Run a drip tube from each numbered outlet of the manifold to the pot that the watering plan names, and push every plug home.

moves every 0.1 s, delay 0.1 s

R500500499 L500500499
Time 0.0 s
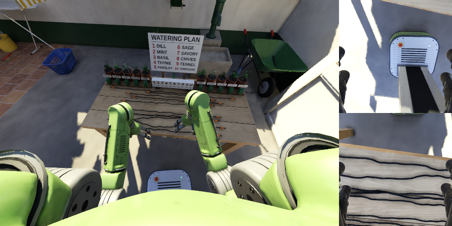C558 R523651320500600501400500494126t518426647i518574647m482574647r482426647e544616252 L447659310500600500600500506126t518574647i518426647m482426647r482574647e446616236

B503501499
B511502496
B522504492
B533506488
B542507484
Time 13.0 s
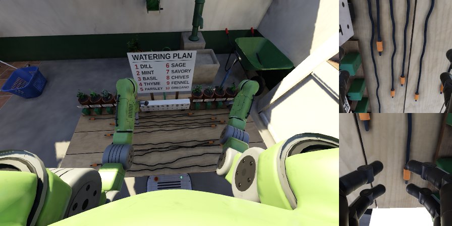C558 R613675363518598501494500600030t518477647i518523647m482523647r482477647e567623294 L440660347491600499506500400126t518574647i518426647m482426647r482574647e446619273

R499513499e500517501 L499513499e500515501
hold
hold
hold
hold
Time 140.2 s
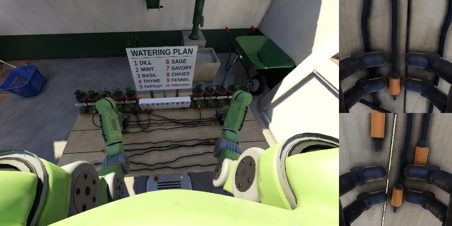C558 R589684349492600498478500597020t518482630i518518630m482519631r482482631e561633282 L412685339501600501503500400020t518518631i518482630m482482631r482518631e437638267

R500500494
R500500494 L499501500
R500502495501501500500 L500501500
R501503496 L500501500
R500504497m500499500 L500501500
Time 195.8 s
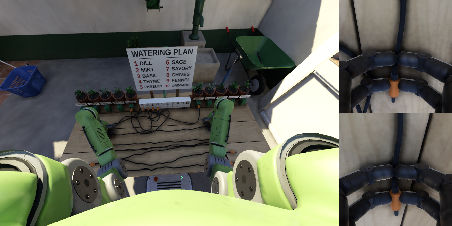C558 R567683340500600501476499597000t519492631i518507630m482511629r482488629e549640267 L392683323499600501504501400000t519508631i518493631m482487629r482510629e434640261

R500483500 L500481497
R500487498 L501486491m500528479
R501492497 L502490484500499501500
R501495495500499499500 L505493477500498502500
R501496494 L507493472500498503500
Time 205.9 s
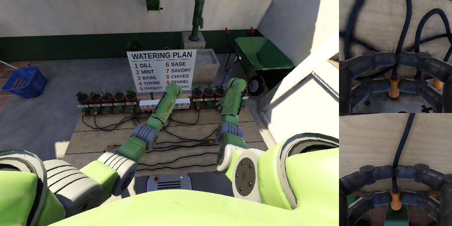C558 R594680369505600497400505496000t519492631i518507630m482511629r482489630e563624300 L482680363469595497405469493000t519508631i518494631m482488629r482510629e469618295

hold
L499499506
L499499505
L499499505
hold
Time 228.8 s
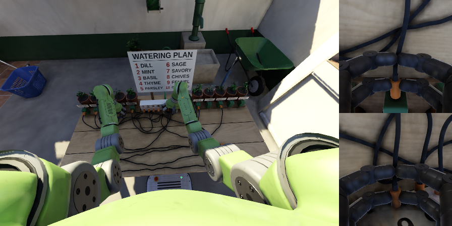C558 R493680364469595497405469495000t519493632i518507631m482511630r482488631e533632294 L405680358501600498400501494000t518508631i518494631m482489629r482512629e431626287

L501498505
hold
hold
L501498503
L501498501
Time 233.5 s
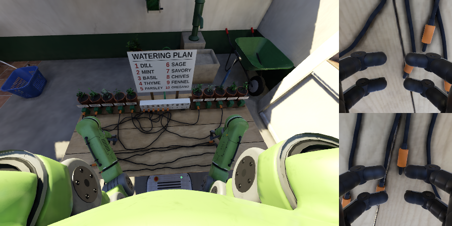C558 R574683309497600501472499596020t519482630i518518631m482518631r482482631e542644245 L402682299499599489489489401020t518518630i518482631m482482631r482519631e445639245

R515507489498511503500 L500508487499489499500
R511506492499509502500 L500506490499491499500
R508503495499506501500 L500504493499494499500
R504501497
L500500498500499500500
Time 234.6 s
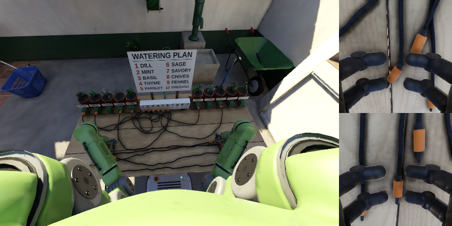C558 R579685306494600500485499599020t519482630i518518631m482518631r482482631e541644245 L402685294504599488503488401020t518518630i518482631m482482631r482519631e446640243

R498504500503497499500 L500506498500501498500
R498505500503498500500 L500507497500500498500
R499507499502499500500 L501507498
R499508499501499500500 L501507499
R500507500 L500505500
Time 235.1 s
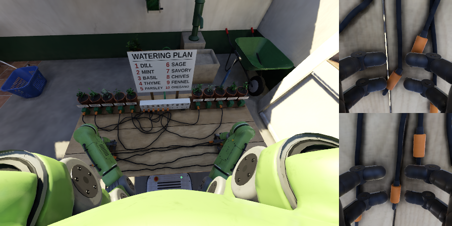C558 R578688306494600504481495598020t519482630i518518631m482518631r482482631e539645242 L402689294507599488501488401020t518518630i518482631m482482631r482519631e446641243

R500505500 L500504499
hold
hold
Lt500501501
hold
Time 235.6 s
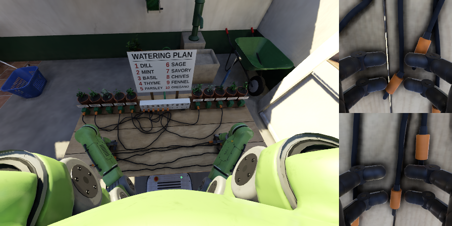C558 R578690306494600504480495598020t519482630i518518631m482518631r482482631e539645242 L402690294507599488501488401020t518517630i518482631m482482631r482519631e446641243

Rt500502500i500497500m500497500r500503500 Lt500499501i500503500m500503500r500497500
Rt500504500i500495500m500495500r500505500 Lt500496501i500505500m500505500r500495500
Rt500504500i500495500m500495500r500505500 Li500505500m500505500r500495500
Rt500504500i500495500m500495500r500505500 Lt500497501i500505500m500505500r500494500
Rt500503500i500495500m500495500r500505500 Lt500497501i500505500m500500499r500500499
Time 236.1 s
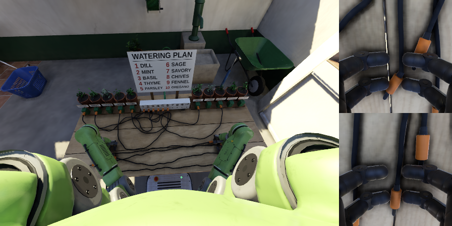C558 R578690306494600504480495598012t519486630i518514631m482514631r482486631e539645242 L402690294507599488501488401011t518514630i518486631m482485631r482515631e446641243

Rt500503500i500495500m500500499r500500499 Li500505500m500499500r500500499
Rt500503500i500495500m500500499r500500499 Lt500497500i500505500
Rt500504500i500495500 Lt500496500i500505500
Rt500504500i500495500 Li500505500
Rt500504500i500495500 Lt500496500i500505500
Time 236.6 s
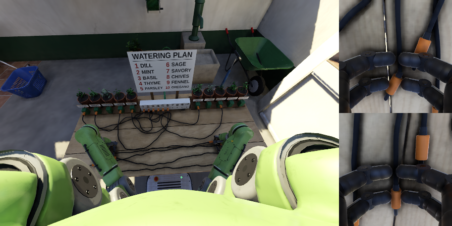C558 R578690306494600504480495598002t519490631i518508631m482514630r482487631e539645242 L402690294507599488501488401001t518510630i518493631m482485631r482515631e446641243

Rt500504500i500494499 Lt500496500i500506500
Rt500504499i500494499
Rt500503499i500498498 Lt500496500
Rt500508494i500486490m500488494r500512494 Lt500495499
Rt500516487i500476479m500478485r500523485
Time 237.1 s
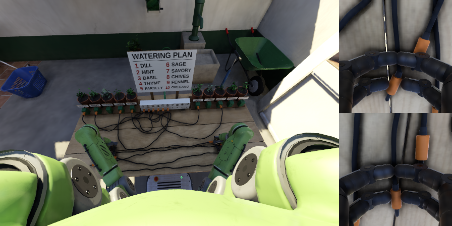C558 R578690306494600504480495598000t519492632i518506633m482514630r482487631e539645242 L402690294507599488501488401000t518506632i518496633m482485631r482515631e446641243

Rt500521481i500469470m500471477r500529477 Lt500494499
Ri500469471m500472478 Lt500496496i500509494m500506497r500494497
Rt499518485i500472474 Lt500488490i500521484m500518489r500482489
Lt500481483i500530472m500527480r500473481
Lt500479482i500532470m500527479r500472479
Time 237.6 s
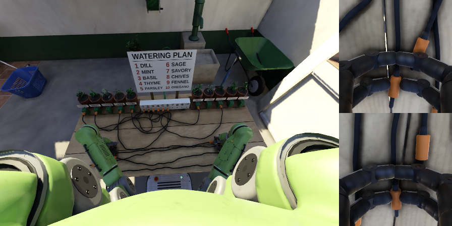C558 R578690306494600504480495598000t519495630i518503630m482512629r482488630e539645242 L402690294507599488501488401000t519505631i518496632m482488629r482512629e446641243

Lm500527480
Li500531471m500526481
hold
hold
hold
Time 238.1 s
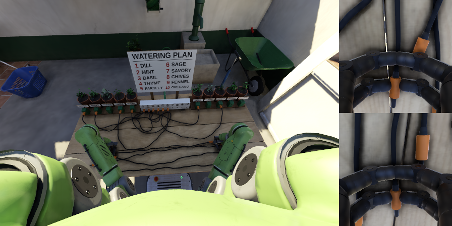C558 R578690306494600504480495598000t518495630i518503630m482512629r482488630e539645242 L402690294507599488501488401000t519505631i518497632m482488628r482512629e446641243

hold
hold
hold
hold
hold
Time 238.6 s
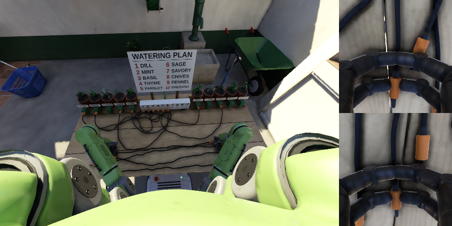C558 R578690306494600504480495598000t518495630i518503630m482512629r482488630e539645242 L402690294507599488501488401000t519505631i518497632m482488628r482512629e446641243

hold
hold
hold
hold
hold
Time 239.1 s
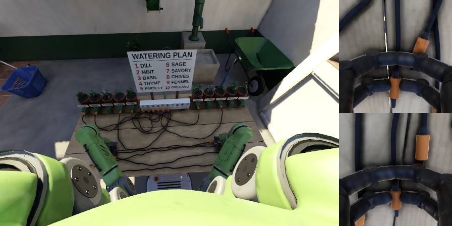C558 R578690306494600504480495598000t518495630i518503630m482512629r482488630e539645242 L402690294507599488501488401000t519505631i518497632m482488628r482512629e446641243

hold
hold
hold
hold
hold
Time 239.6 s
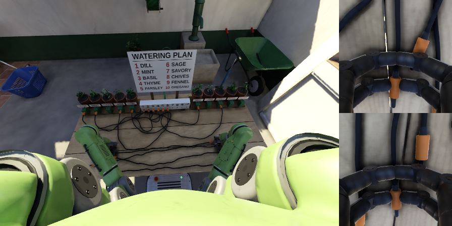C558 R578690306494600504480495598000t518495630i518503630m482512629r482488630e539645242 L402690294507599488501488401000t519505631i518497632m482488628r482512629e446641243

hold
hold
hold
hold
hold
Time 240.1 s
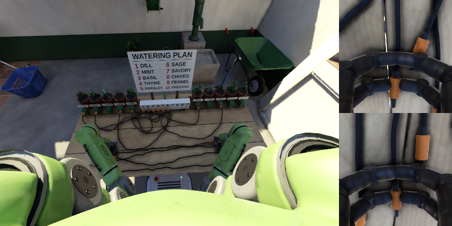C558 R578690306494600504480495598000t518495630i518503630m482512629r482488630e539645242 L402690294507599488501488401000t519505631i518497632m482488628r482512629e446641243

hold
hold
hold
Re501507501 L499500503503500500500e500507500
L499500506506500500500
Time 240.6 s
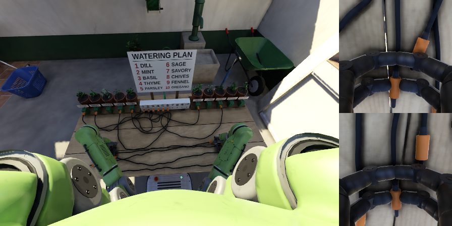C558 R578690306494600504480495598000t518495630i518503630m482512629r482488630e539645242 L402690294507599488501488401000t519505631i518497632m482488628r482512629e446642243

L499500507507499500500
L499500507506499500500
L499500505504499500500t500481483i500529473m500525482r500475481
Lt500484487i500525479m500520487r500479486
Lt500488491i500520485m500515492r500484491
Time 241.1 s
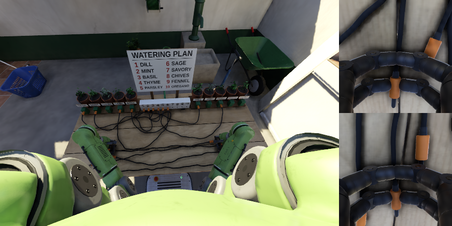C558 R578688306494600504480495598000t518495630i518503630m482512629r482488630e539645243 L402688297507600497502497400000t519505631i518497632m482488628r482512629e447642243

Lt500489492i500518488m500512494r500487493
hold
hold
Li500518487m500513493
Li500519486m500514492r500486491
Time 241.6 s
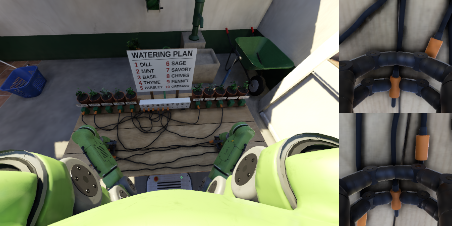C558 R578688306494600504480495598000t518495630i518503630m482512629r482488630e539645243 L402688297507600497503497400000t519505631i518497632m482488629r482512630e447642243

Li500518487m500513493r500486492
Lt500495495i500510492m500508496r500491495
Lt500506499i500495497m500500499r500500499
Lt500513501i500486499m500494502r500506501
Li500485500r500506501
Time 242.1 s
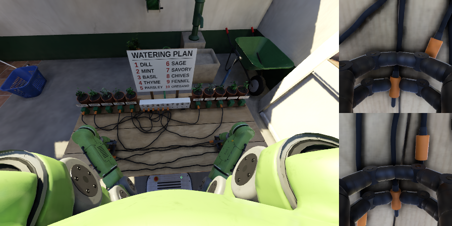C558 R578688306494600504480495598000t518495630i518503630m482512629r482488630e539645243 L402688297507600497503497400000t519506630i518496631m482487629r482512630e447642243

Lt500508500i500489501m500494501r500506501
Lm500497500r500503500
Lm500499500r500501500
hold
Lm500501500r500499500
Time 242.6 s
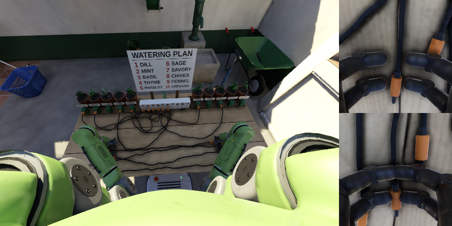C558 R578688306494600504480495598000t518495630i518503630m482512629r482488630e539645243 L402688297507600497503497400020t519518630i518482631m482481631r482519631e447642243

hold
hold
L500500499501500501500
L500500499501500502500
L501501498502500503500
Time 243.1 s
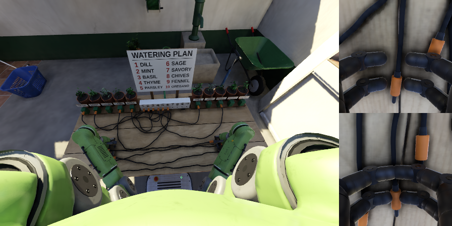C558 R578688306494600504480495598000t518495630i518503630m482512629r482488630e539645243 L402688297507600498503497400020t519518630i518482631m482482631r482518631e447642242

L501501498502500504500
L501502498502500504500t499500501
hold
hold
Lt500502502
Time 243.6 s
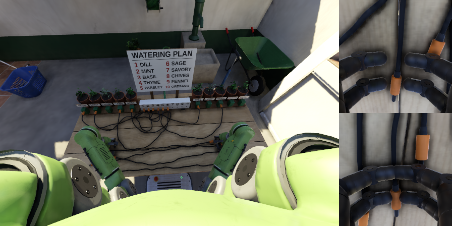C558 R578688306494600504480495598000t518495630i518503630m482512629r482488630e539645243 L402688297502600499503499400019t518517630i518482631m482482631r482518631e448643241

L499503498
hold
hold
hold
L500503498502500501500
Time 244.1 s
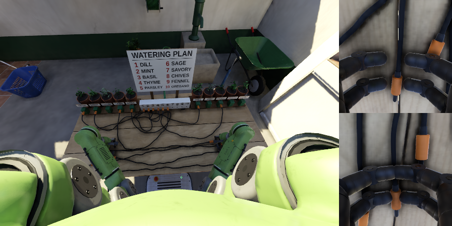C558 R578688306494600504480495598000t518495630i518503630m482512629r482488630e539645243 L402688297502600499503499400019t518517630i518482631m482482631r482518631e448643241

Lt500503502
hold
Lt501503502
hold
hold
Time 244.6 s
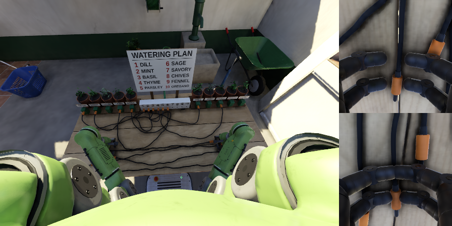C558 R578688306494600504480495598000t518495630i518503630m482512629r482488630e539645243 L402688297501600500503500400019t518517630i518482631m482482631r482518631e449643240

L500503498501500500500
Lt500503502
hold
hold
hold
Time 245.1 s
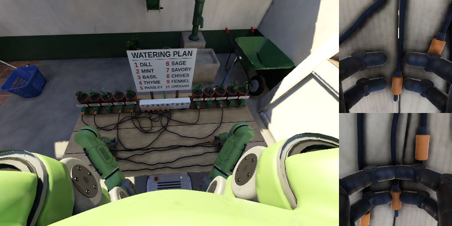C558 R578688306494600504480495598000t518495630i518503630m482512629r482488630e539645243 L402688297502600500503500400020t519518631i518482631m482482631r482518631e449643240

hold
hold
L500504498498499500500
L500505497496498500500t499503502
L500505497495498501500
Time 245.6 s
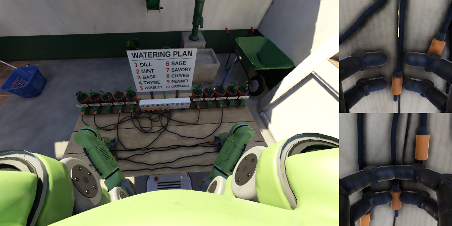C558 R578688306494600504480495598000t518495630i518503630m482512629r482488630e539645243 L401688297502600497504497400020t519518631i518482631m482482631r482518631e448643242

L500504496495498501500
hold
L499503498499499500500t500502501
hold
hold
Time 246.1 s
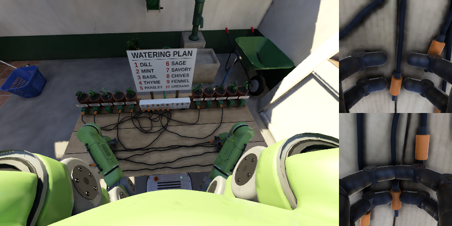C558 R578688306494600504480495598000t518495630i518503630m482512629r482488630e539645243 L401689297502600491507490401022t518520632i518482631m482482631r482518631e446642243

L500502498t500499500
Lt501499500
hold
Lt501499500
Lt500499500
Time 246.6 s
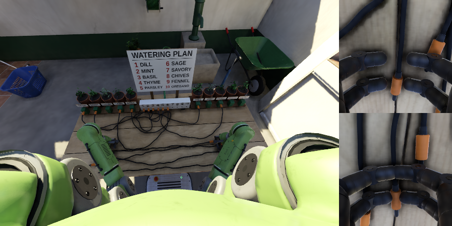C558 R578688306494600504480495598000t518495630i518503630m482512629r482488630e539645243 L401689297502600490507490401021t519519631i518482631m482482631r482518631e446642243

hold
hold
hold
hold
Lt500496500i500504500m500504500r500496500
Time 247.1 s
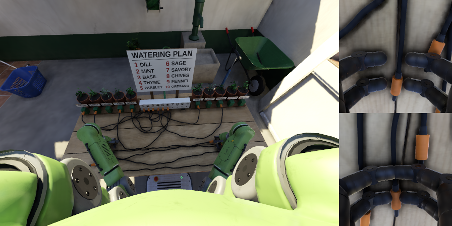C558 R578688306494600504480495598000t518495630i518503630m482512629r482488630e539645243 L401689297502600490507490401020t519518630i518482631m482482631r482518631e446642243

Lt500495500i500505500m500505500r500495500
Li500505500m500505500r500495500
Lt500497501i500505500m500505500r500495500
Lt500498501i500505500m500501500r500499500
Lt500497501i500505500m500499500r500500499
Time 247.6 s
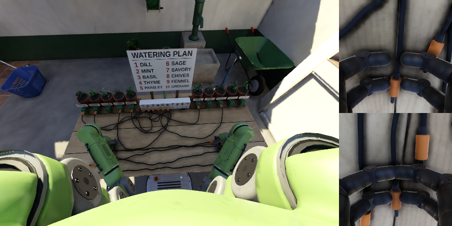C558 R578688306494600504480495598000t518495630i518503630m482512629r482488630e539645243 L402689296502600491507490401009t519512630i518487631m482487631r482514631e446642243

Lt500496500i500505500m500499500r500500499
Lt500496500i500505500
Lt500496500i500505500
Lt500495499i500506499
Lt500499498i500503498m500502499r500498499
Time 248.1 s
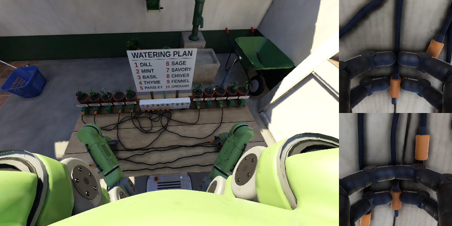C558 R578688306494600504480495598000t518495630i518503630m482512629r482488630e539645243 L402689296502600491507491401000t519509632i518493632m482486631r482514630e447642243

Lt500490492i500515489m500515492r500486492
Lt500483486i500525479m500525483r500476483
Lt500479483i500530473m500529478r500471478
Lm500527479r500472479
hold
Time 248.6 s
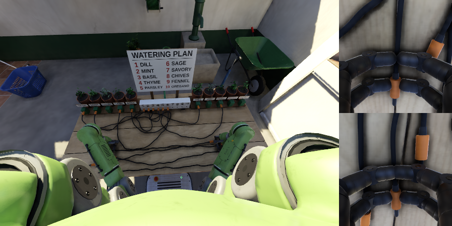C558 R578688306494600504480495598000t518495630i518503630m482512629r482488630e539645243 L402689296502600491507491401000t519508631i518493631m482489629r482512629e447642243

hold
R502496500500500499500e502507503 L502496500501501501500e500505500
R503491501499500498500 L504490502
R505485503499500497500 L507484504502501502500
R508481504498500497500 L510478506503502503500
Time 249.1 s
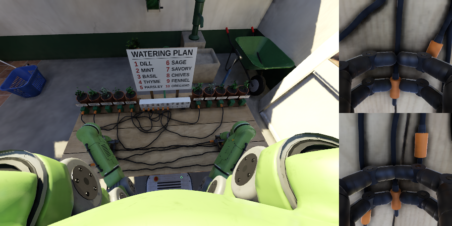C558 R579685307496600504480495598000t518495630i518503630m482512629r482488630e540645244 L402686297501600492506492401000t519508631i518493631m482489629r482512629e447642242

R511481505498500497500 L513478506502503503500e502490495
R512482506498500497500 L514479507501503502500
R514484508498499497500 L515482509500504501500e500486499
R516486510498497497500 L518486511500505501500
R521485514498494497500 L522486514500508501500
